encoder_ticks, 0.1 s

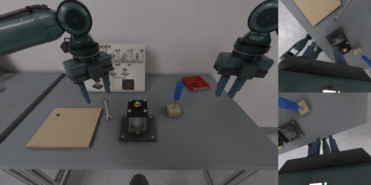R joints 102 58 -80 107 102 -107 -119, 419 -273 257, 0 0 -100, -17 -99 0, 28. L joints 104 38 -83 106 105 -101 -67, 416 131 254, 1 -1 -100, 68 -74 1, 59. Torso joints 354. Base. Head 0 38. Camera 115 0 495, 79 0 -61, 0 -100 0
3210,2712,1138,3263,3214,826,692,28,3235,2475,1105,3254,3243,897,1287,59,354,0,0,2048,2048,2480

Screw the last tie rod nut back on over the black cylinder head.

3210,2712,1138,3263,3214,826,692,28,3246,2513,1102,3263,3254,882,1341,59,354,0,0,2048,2049,2479
